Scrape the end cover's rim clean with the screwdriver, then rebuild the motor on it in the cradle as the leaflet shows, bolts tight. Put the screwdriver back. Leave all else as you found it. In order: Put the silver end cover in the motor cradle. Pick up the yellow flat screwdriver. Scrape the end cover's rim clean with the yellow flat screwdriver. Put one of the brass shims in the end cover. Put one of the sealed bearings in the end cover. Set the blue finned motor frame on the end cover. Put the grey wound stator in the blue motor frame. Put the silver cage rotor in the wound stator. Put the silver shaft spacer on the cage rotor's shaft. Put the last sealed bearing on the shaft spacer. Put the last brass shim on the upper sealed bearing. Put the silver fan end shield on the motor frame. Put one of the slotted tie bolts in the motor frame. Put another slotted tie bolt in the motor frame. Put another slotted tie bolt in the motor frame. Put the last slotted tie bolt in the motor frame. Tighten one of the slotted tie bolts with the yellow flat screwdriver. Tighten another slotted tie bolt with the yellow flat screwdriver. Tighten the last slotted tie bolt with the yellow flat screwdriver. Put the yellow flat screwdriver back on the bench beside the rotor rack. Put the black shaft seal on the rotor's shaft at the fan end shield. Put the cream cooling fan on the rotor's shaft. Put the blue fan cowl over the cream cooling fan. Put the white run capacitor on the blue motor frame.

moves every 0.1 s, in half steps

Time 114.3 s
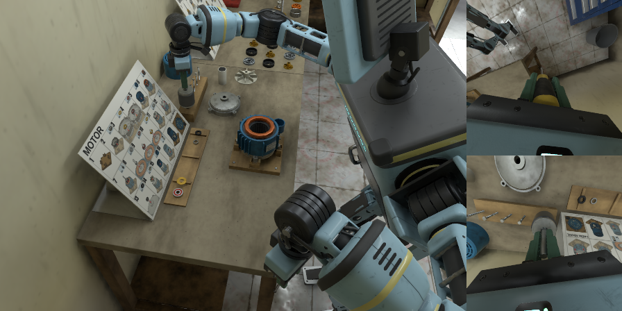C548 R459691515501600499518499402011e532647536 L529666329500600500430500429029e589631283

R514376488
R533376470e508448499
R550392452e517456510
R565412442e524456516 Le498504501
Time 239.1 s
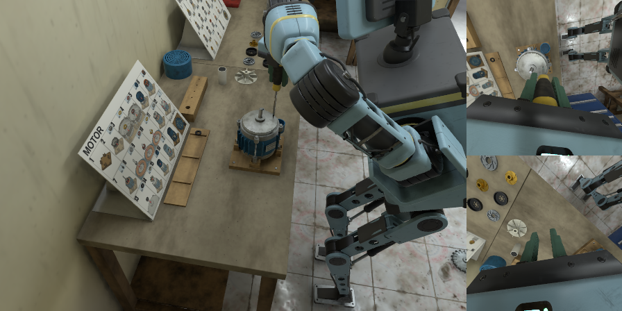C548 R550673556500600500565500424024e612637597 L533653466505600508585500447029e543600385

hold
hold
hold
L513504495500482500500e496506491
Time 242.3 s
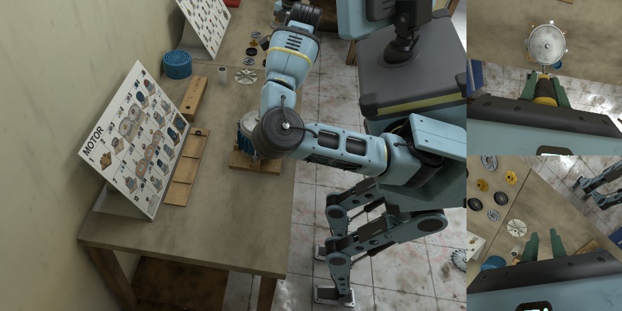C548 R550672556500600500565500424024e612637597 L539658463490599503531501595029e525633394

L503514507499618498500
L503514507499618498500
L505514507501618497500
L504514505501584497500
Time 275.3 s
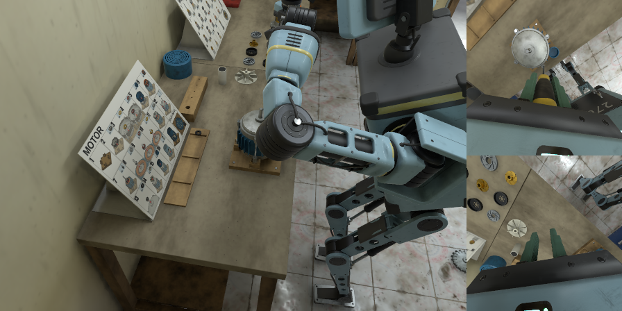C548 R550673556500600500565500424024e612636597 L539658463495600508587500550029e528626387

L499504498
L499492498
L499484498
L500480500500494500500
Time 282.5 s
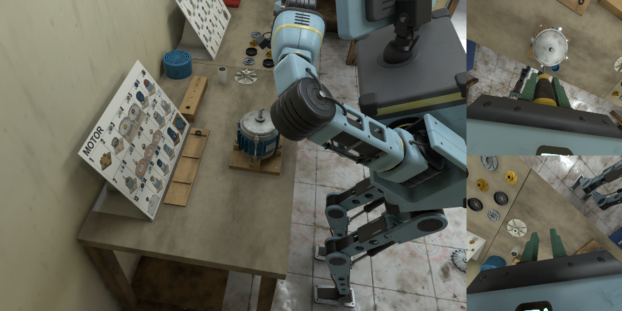C548 R550672556500600500565500424024e612637597 L536653462492600499486500599029e535610387

L491498495500394500500e514478507
L491500495500394500500e510484509
L491500495500392500500e514478507
L494498496500394500500e519472505
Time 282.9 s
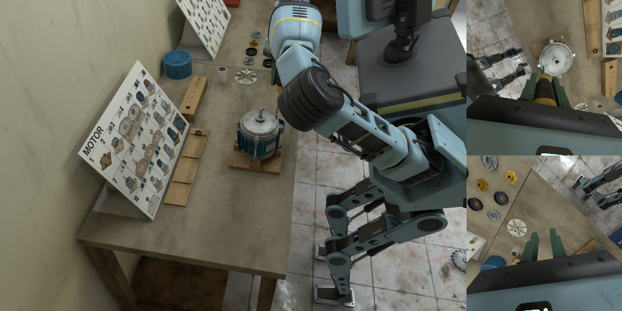C548 R550672556500600500565500424024e612636597 L535653462495600493418500557029e538605388

L494498496500398500500
L495498498500414500500
L495498498500434500500e513484501
L497500497500462500500
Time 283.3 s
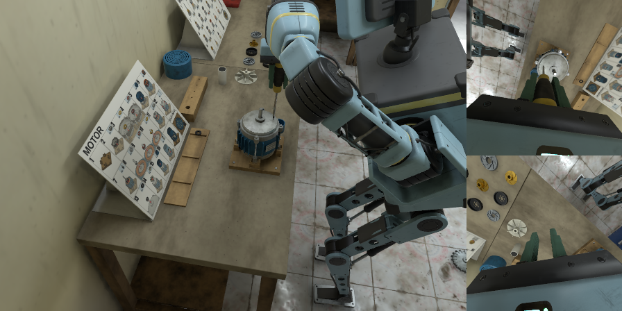C548 R550673556500600500565500424024e612637597 L533653461500600491400500502029e542601389

hold
hold
hold
hold
L520508486512500502500e488518464
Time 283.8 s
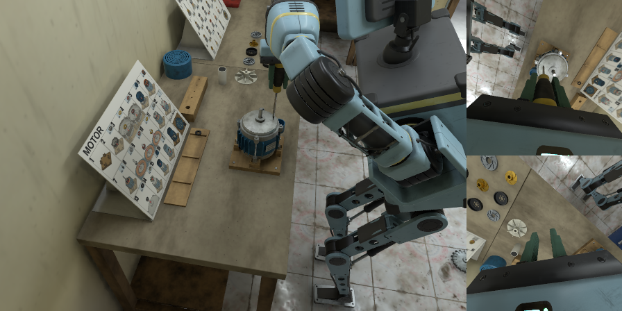C548 R550672556500600500565500424024e612637597 L534653461499600492400500500029e542601389

L537516474520500503500e486528432
L533524474522500502500
L522528485518500501500
L509522496
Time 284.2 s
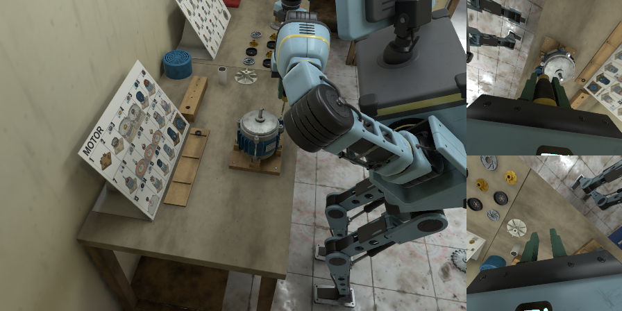C548 R550672556500600500565500424024e612637597 L540658457497600507400497500029e540606376

L502512499502500499500
L500508500
L500508500
L502508499
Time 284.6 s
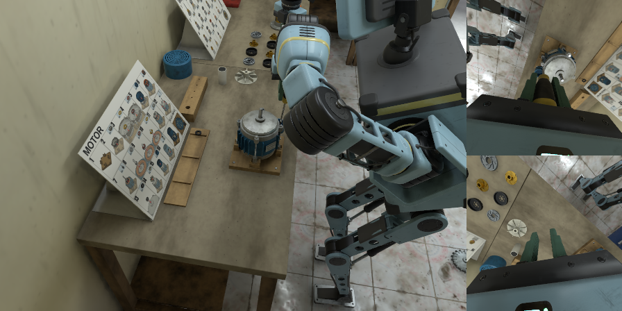C548 R550672556500600500565500424024e612637597 L540659456497600508400497500029e540607375

L504508500
L504508500
L506508500
L506508500
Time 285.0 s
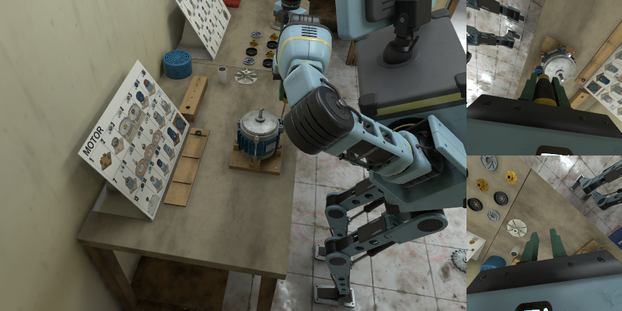C548 R550673556500600500565500424024e612637597 L541659456495600508400495499029e540606375

L509508501
L509508501
L511508500
L511508500
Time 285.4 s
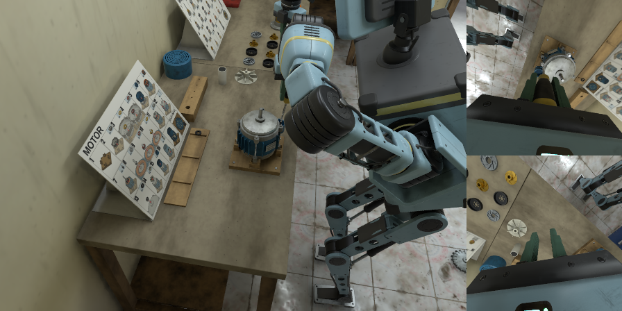C548 R550673556500600500565500424024e612637597 L541659456494599508400494499029e540606375

L513508499
L513508499
L513508499
L513508499
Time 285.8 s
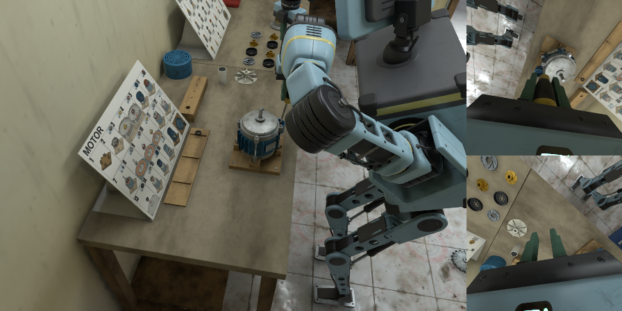C548 R550673556500600500565500424024e612637597 L542659456493599508400493499029e541605375

L514508499
L514508499
L514508499
L514508499
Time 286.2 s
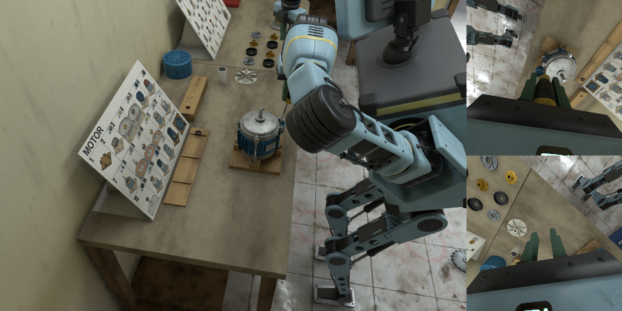C548 R550673556500600500565500424024e612637597 L543659456493599508400493499029e541605374

L513508499498504490500
L506508500497512488500
L496508500497520488500
L492510501498524490500e486518501
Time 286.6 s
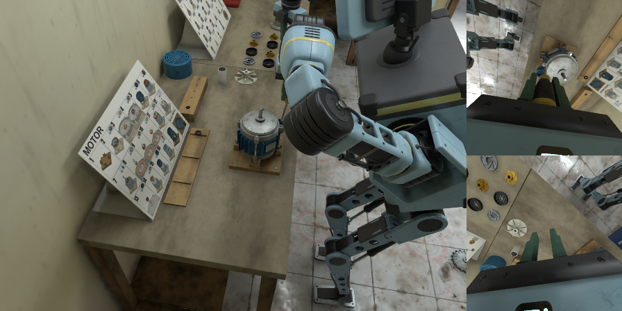C548 R550672556500600500565500424024e612637597 L542659456495600509400495508029e540607374

L490510502497526493500
L490510502498526494500
L490512502499524496500
L492512501499524498500
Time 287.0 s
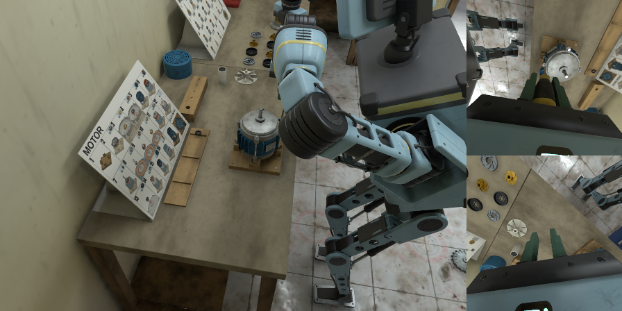C548 R550673556500600500565500424024e612636597 L540659456499600508403497526029e538609375

L494512502500524500500
L494512502500522500500
L493512503499524498500
L493512505499524498500e493510505
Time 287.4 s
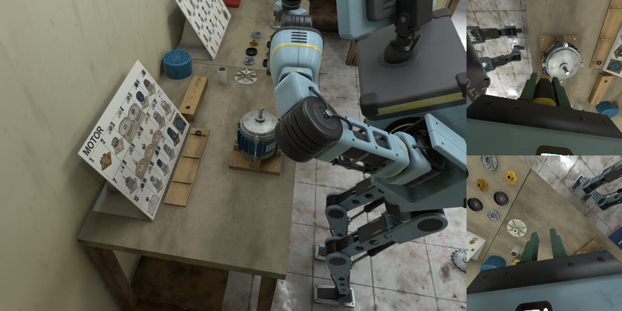C548 R550672556500600500565500424024e612636597 L539659456501600508410497543029e536612375

L495512504500524500500
L497512508496526501500
L496512512493528503500
L499512518489536504500
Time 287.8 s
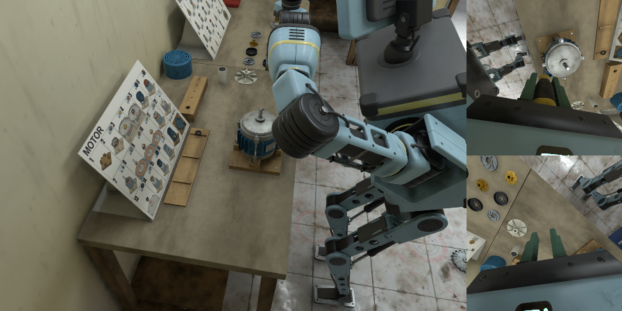C548 R550672556500600500565500424024e612636597 L538659458500600504420498560029e535612378

L499512520487544505500
L502514521487556510500e501490540
L504514520489566511500e503490533
L500516515494574507500e493508520
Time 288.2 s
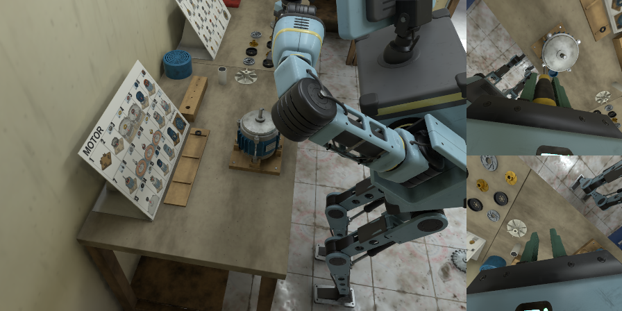C548 R550672556500600500565500424024e612637597 L539658461493600496453500588029e535610387

L495516509498580501500e484526504
L496518506499584498500e483532494
L498518505500584500500e483532496
L500518504500584500500e483534496
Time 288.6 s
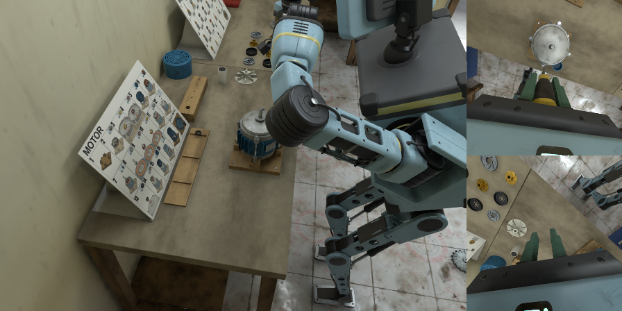C548 R550672556500600500565500424024e612637597 L538658462491600501513500599029e533615387

L500518504499584498500e484534498
L501518504499584498500e485534500
L503518503497584499500e485534500
L503516503497584499500e486534501
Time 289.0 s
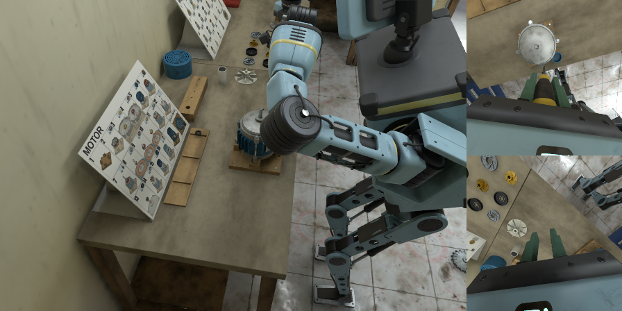C548 R550672556500600500565500424024e612637597 L538658463493600506569500573029e530620386

L503518501497580499500e488530503
L502518499497550499500e491524504
hold
L499518498495504498500
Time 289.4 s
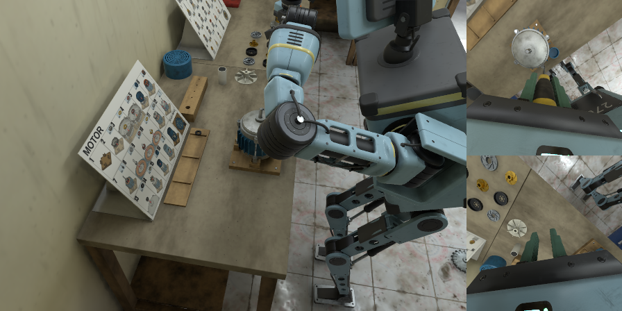C548 R550672556500600500565500424024e612637597 L539658464495600508587500550029e529624386

hold
hold
hold
L499504496
L499492496
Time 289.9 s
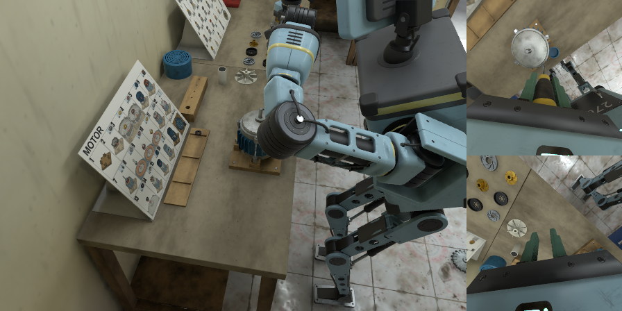C548 R550673556500600500565500424024e612637597 L539658464496600508587500549029e529624387

L499484498
L500478500500496500500
L500484500501464502500
L497492499500430500500e514468497
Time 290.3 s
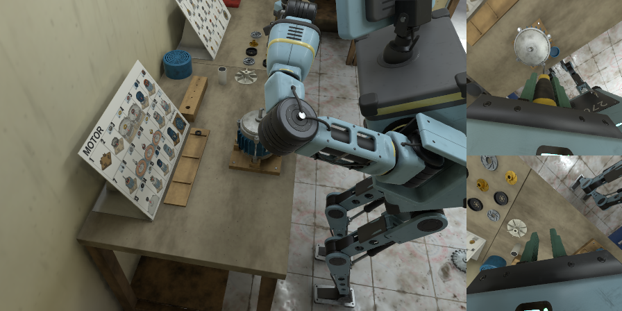C548 R550672556500600500565500424024e612637597 L538655463495600506581501559029e529622387

L497496499500410500500e517462500
L497494497500398500500
L497494497500394500500e519464503
L496496495500394500500
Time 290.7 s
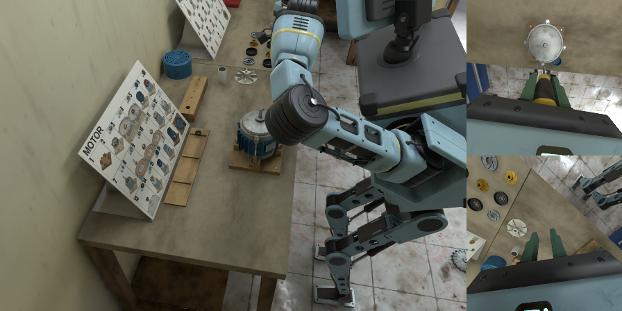C548 R550673556500600500565500424024e612637597 L538654463492600501520501598029e533613388

L496498495500394500500e519466505
L494498496500394500500
L495498498500394500500e520468503
L497498497500394500500
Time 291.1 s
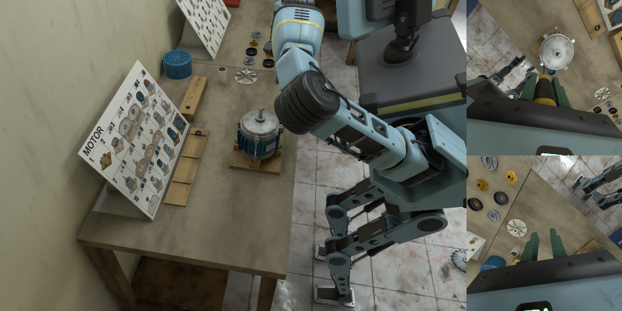C548 R550672556500600500565500424024e612637597 L537653463494600495442501582029e538606389

L497498497500394500500e521470504
L497498497500392500500
L497498497500392500500e520474503
L496500500500394500500
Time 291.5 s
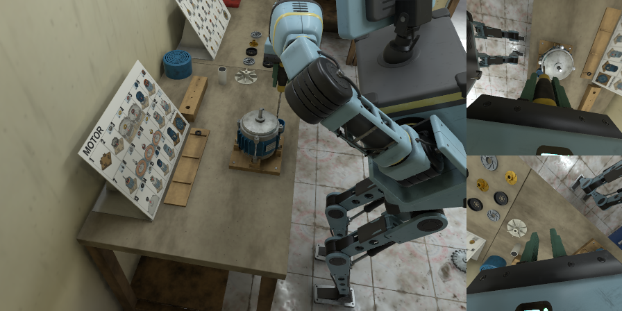C548 R550673556500600500565500424024e612637597 L536653462500600492401501514029e542600389

L496498500500398500500e495506498
L497500499500402500500e484520493
L496500500500418500500e484522493
L498498501500440500500
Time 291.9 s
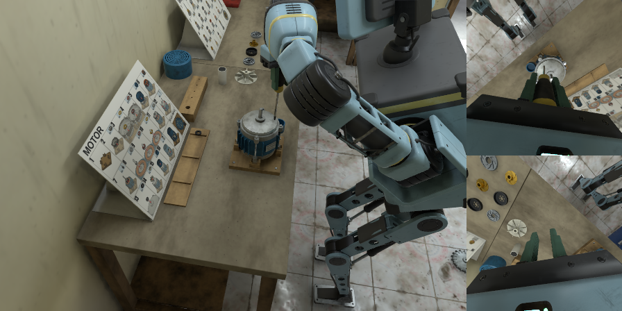C548 R550673556500600500565500424024e612637597 L535653462505600494417501445029e540603389

L500498500500468500500
L500500500500490500500
L500502500500498500500
hold
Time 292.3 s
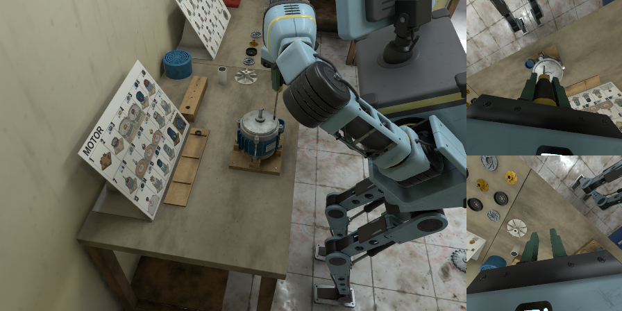C548 R550672556500600500565500424024e612637597 L535653462506600495426501433029e540603388

hold
L500498500
hold
hold
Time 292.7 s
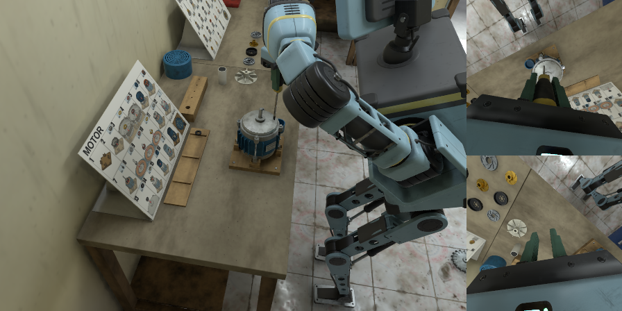C548 R550672556500600500565500424024e612637597 L535653462506600495426501433029e540603388

L513504495504500505500
L529508486508500510500e497506467
L539512480512500513500e494514457
L539516480513500512500e493518460
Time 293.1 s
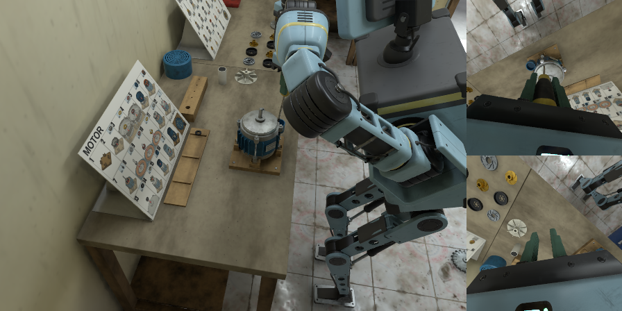C548 R550672556500600500565500424024e612637597 L541655459498600501426499433029e540604382

L527520487511500511500e491520471
L513520495507500508500e490520485
L504518500
L501512502
